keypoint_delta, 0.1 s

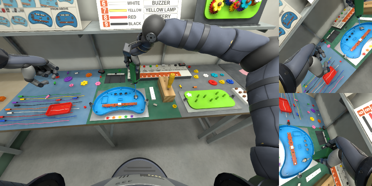R -33 288 417, 5 100 7, -73 -1 68, 35, tips 16 21 124, 20 71 125, 4 71 126, -12 71 122, -28 67 109. L -360 265 293, 0 100 0, -25 0 -97, 7, tips 17 -31 106, 18 -63 108, 7 -43 74, -10 -41 66, -22 -39 59. Base. Head 0 49. Camera 533, 0 75 66, 100 0 0

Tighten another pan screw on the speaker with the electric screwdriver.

R500499497488500510511501489t500543483i500475492m501487495r500493498l500500500 L500500500499500495501500504t500500500i500500501m500500499r500500500l500500499 B500500500 E500499
